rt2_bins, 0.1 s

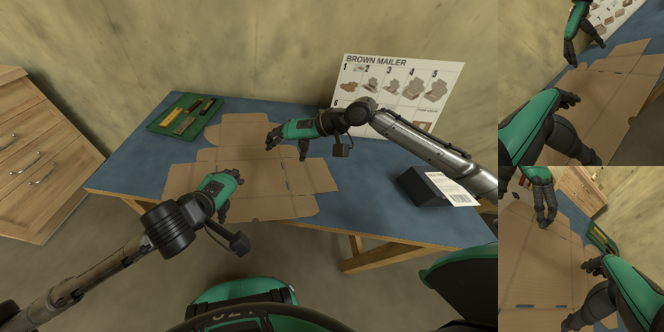R 481 -187 903, 16 5 -99, 47 87 12, 96, tips 15 -8 124, 21 103 125, 4 103 125, -12 104 122, -28 102 103. L 358 -5 872, 21 -12 -97, -83 50 -24, 96, tips 15 12 123, 21 -106 124, 4 -106 125, -13 -107 122, -28 -104 102. Base. Head -9 43. Camera 141 -13 1278, 62 -11 -78, -15 -99 2

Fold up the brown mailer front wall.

0 129 144 122 121 126 145 7 128 129 128 128 127 128 128 127 128 128 128 128 128 128 128 122 124 123 128 128 127 0 128 128 128 128 128 128 128 128 128 128 128 128 128 128 128 128 128 128 128 128
